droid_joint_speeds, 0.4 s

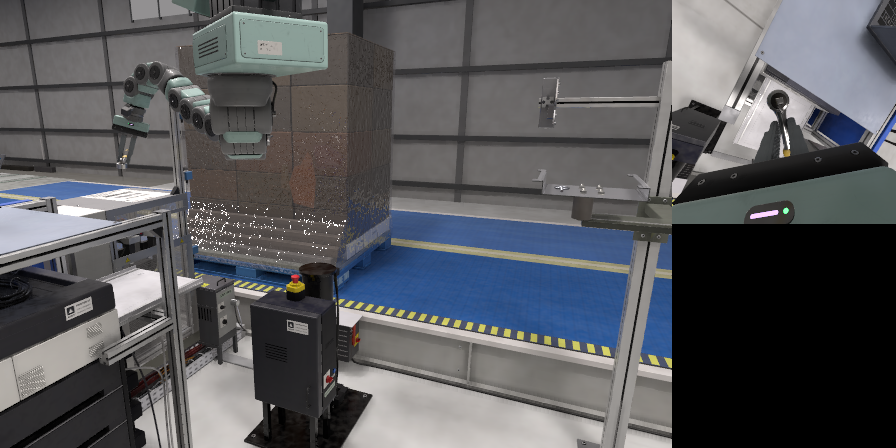R joints 23 35 -21 7 25 -38 44, 763 201 1503, 12 28 -95, 21 93 30, 15. Torso joints 602. Base. Camera -974 402 1661, 82 -51 -24, -53 -85 0

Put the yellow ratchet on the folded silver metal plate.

[0.00, 0.00, 0.00, 0.00, 0.00, 0.00, 0.00, 1.00, 0.000, -0.132, -0.220, -0.155]
